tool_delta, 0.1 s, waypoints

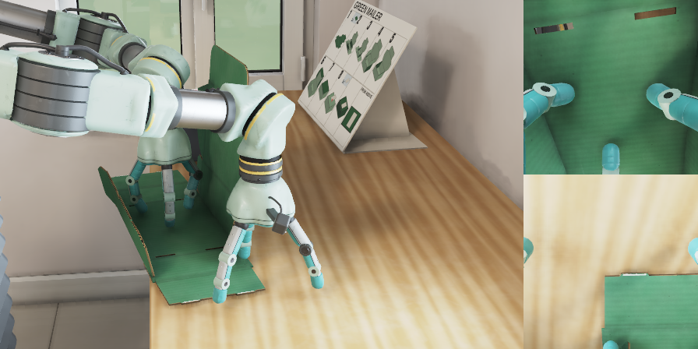R -3 548 1087, -1 100 0, -98 -1 21, 142, tips 0 -82 147, 71 41 147, -71 41 147. L -165 552 1345, 0 100 0, 75 0 66, 74, tips 0 45 146, 39 -23 147, -39 -23 147. Base. Camera 1355, 0 34 94, 100 0 0

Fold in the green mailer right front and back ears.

R505519501500500500500t500501500i500500500m500500500 L500499500500500500500t500501500i500500500m499500500 B500500499
